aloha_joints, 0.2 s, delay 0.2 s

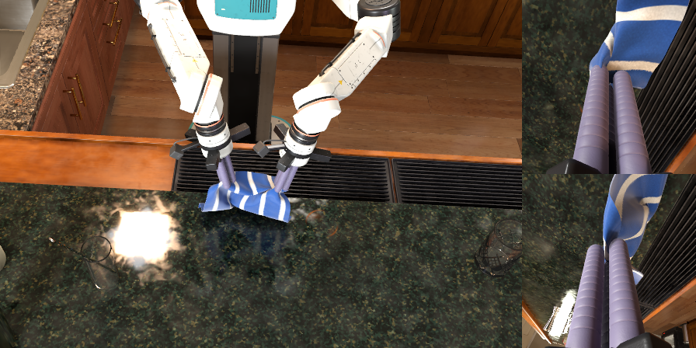R joints 116 -2 44 33 123 91 27, 823 -12 180, 16 23 -96, -49 -82 -28, 8. L joints 108 20 76 53 -37 -95 0, 809 112 154, 16 -23 -96, -85 -52 -2, 8. Torso joints 769. Camera 1596 33 1218, -61 2 -79, -3 100 5
[1.885, 0.355, 1.331, 0.917, -0.650, -1.657, 0.007, 0.07, 2.023, -0.029, 0.776, 0.574, 2.146, 1.593, 0.468, 0.07, 0.769]

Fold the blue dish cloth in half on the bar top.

[1.886, 0.361, 1.325, 0.935, -0.682, -1.616, 0.004, 0.04, 2.021, -0.023, 0.781, 0.588, 2.148, 1.549, 0.493, 0.04, 0.768]
